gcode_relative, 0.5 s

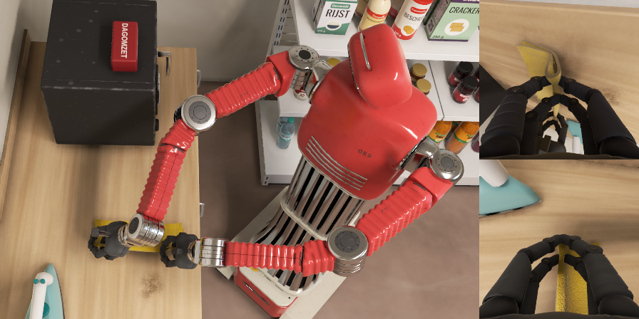R 743 -334 957, 31 -51 -80, -72 -68 15, 0, tips 18 -2 147, 18 7 149, -18 14 146, -18 -3 146. L 612 -183 955, 8 -57 -82, 68 63 -37, 1, tips 18 2 147, 18 -15 147, -18 -3 147, -18 6 147. Camera 1056 229 2513, -45 -26 -86, -66 74 12

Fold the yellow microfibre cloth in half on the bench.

T1 G91 G1 X13.1 Y11.9 Z-18.1 A-0.1 B0.1 C-0.1 S0.1
T2 G91 G1 X13.5 Y12.4 Z-18.1 A0.0 B0.0 C0.0 S0.0
